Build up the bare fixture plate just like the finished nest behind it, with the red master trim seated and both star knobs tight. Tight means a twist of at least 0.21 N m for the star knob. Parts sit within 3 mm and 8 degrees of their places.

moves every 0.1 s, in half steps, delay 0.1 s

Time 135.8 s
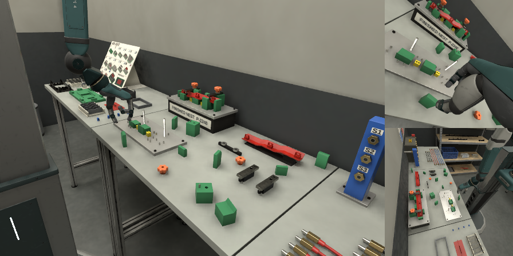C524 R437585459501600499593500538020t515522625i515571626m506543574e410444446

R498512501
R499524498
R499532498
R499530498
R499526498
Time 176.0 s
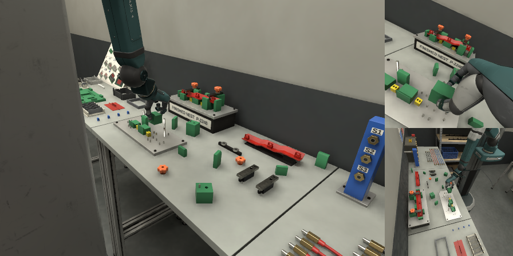C524 R466585464481593531577495564017t515524624i515568625m507545563e445454405

R492550502
R496546500
R497534499
R500522500502500499500
R501514502
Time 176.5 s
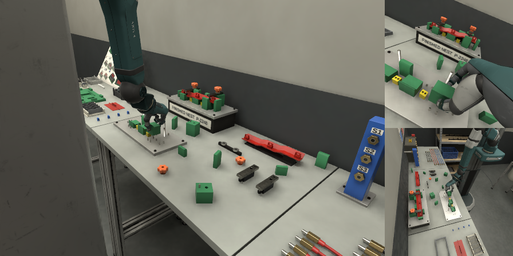C524 R465595465480593532577495563017t515524624i515568625m507545563e446463409

R502510503
R502510503
R503510501
R503508501
R501506502t500518495
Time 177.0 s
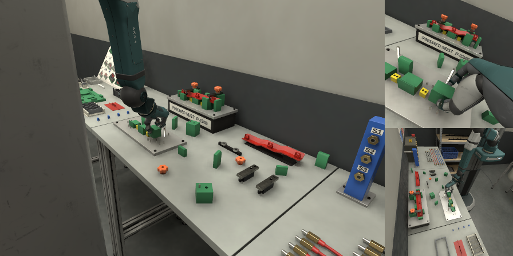C524 R465598465481593532577494563017t515524624i515568625m507545563e447466410

hold
hold
hold
R500502500
R500504500499502503500
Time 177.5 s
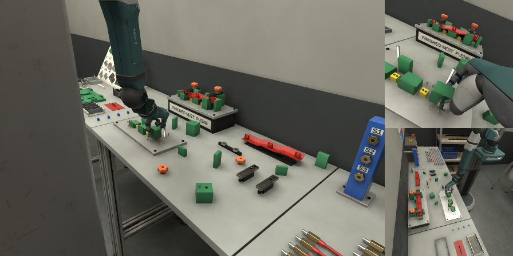C524 R465598466481593532577494563017t513524624i515568625m507545563e447467410

R500506500500504504500
R503506501t503518495
R503506501
hold
hold
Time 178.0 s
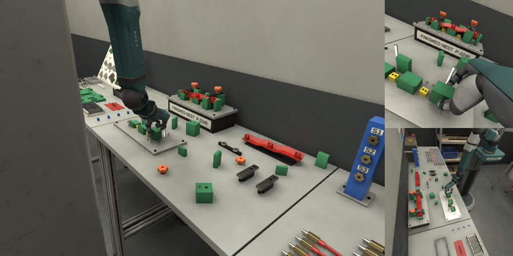C524 R465600466479592533578496562017t514524624i515568625m507545563e447468411

hold
R499500498
R499502498
hold
R502502499
R502502499
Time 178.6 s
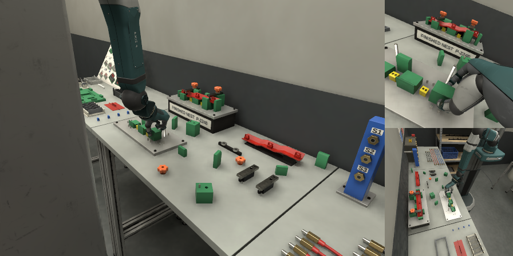C524 R465600466479592533578496562017t514524624i515568625m507545563e447468411

R500504500
R500504500
R500504500
hold
R500502500
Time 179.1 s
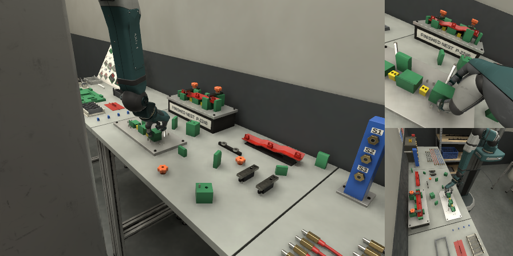C524 R465601466479592533578496562017t514524624i515568625m507545563e447469411

R500502500
R499502498
R499502498
R497504499
hold
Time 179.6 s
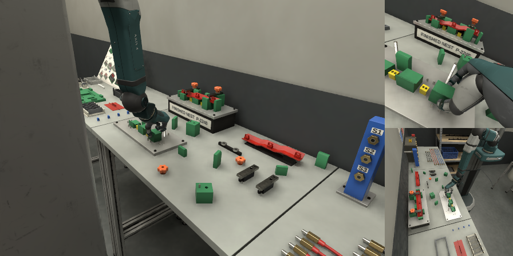C524 R465602466479592533578495562017t514524624i515568625m507545563e447470411

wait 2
Rt501509498i501490498
Rt499500500i500499500
Rt500498500i500502500
R500500500t500496500i500504500
Rt500494500i500506500m500499503
Rt501495501i501506500m500499507
Rt501498501i501503500m500499508
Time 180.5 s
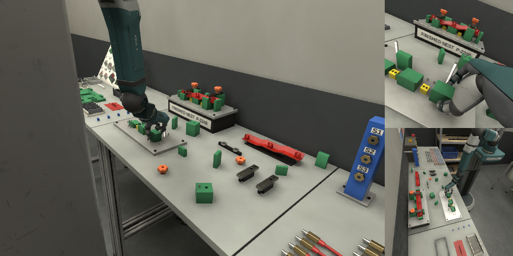C524 R465602466479592533578496562025t514519624i515574626m507544564e447470411

Rt501500500i500501500m500500506
Rm500500505
hold
hold
hold
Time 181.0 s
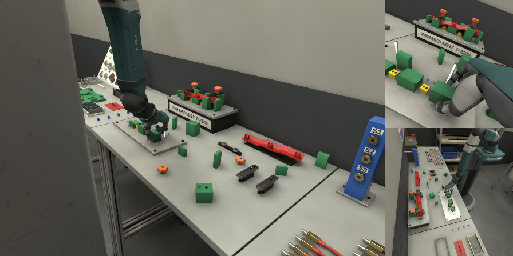C524 R465602466479592533578496562026t515518624i515576626m507543574e447470411

R501500497497498499500
R504500495494496497500i500499500
Rt501504500i501494499
R502498499497498499500t500500501i500499500
Rt501505499i501494499
Rt499500500i500501500m499500501
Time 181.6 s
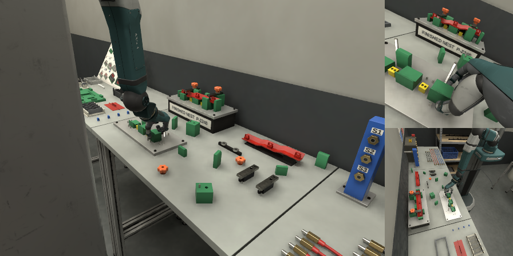C524 R466602465480593529577497564024t515519625i515573625m507543574e448469411

Rt499500500
Rt500503501i500497501
Rt500504500i499497500
Rt500505500i499496500
Rt500501500i500499500
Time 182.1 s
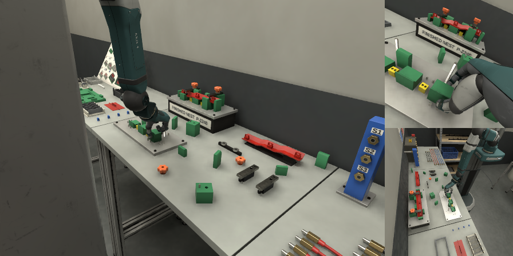C524 R466602465480594529577497564019t515523625i515571625m506543574e448469411

Rt501508498i501492498m500500499
Rt501515496i502484496m501500497
Rt502520494i503480494
Rm500500497
Rm500500497
Rt501518495m500500497
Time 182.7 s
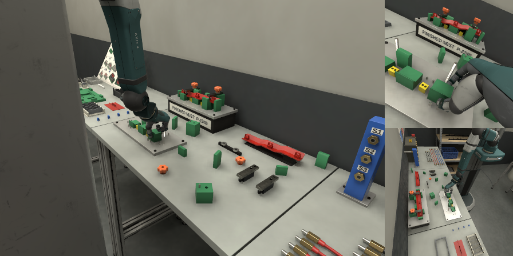C524 R466602465480594529577497564016t515525624i516569625m506543570e448469411

Rm500500497
hold
Rm500500497
hold
Rm500500497
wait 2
R500498500t502518495m500501498
R500496500
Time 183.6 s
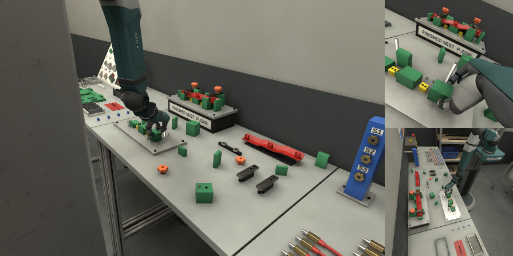C524 R466602465480594529577497564016t515525624i516569625m506543564e448469411

R500492500
R500492500
R500492500
R500492500
R500490500
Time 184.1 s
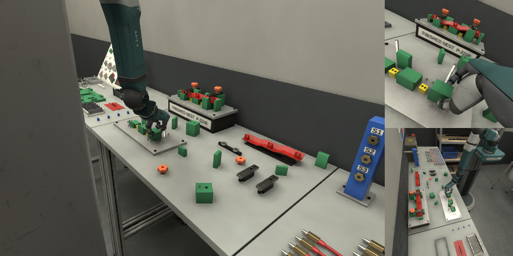C524 R466600465480594529577497564016t515525624i516569625m506544563e447467410

R503492501
R502494499
hold
hold
hold
